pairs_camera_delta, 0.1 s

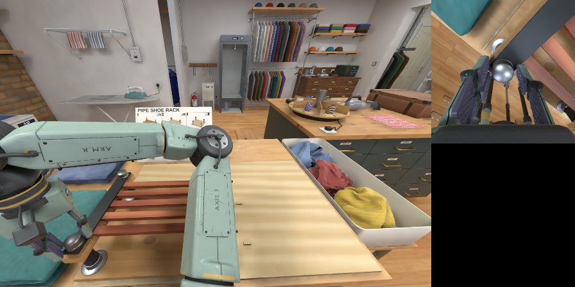R -325 215 323, 0 85 53, 72 -37 59, 40. Base. Camera 511, 0 -85 -52

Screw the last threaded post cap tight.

rotation rx=+0.0 ry=-24.7 rz=-15.2 | base forward=+0 left=+0 turn_left=+0.0
